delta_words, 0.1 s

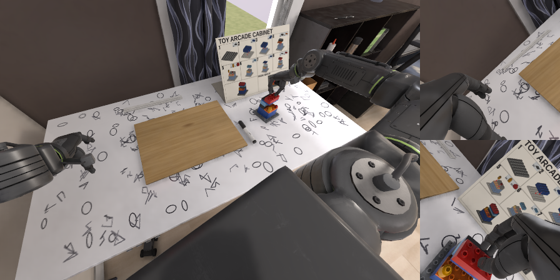R 284 440 570, 1 100 -1, -57 1 82, 10, tips 12 28 104, 20 50 105, 6 51 105, -8 34 55, -18 33 50. L -335 377 216, -7 99 16, 39 17 -90, 81, tips 12 8 104, 20 -86 105, 5 -87 105, -9 -34 55, -18 -33 50. Base. Head -33 55. Camera 1282, 0 82 58, 100 0 0

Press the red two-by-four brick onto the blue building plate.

R left 1 up 1 open 29t500483500i500516500m500516500r500500501l500500500 L right 0t500500500i500501500m500500500r500500500l500500500 B500500500
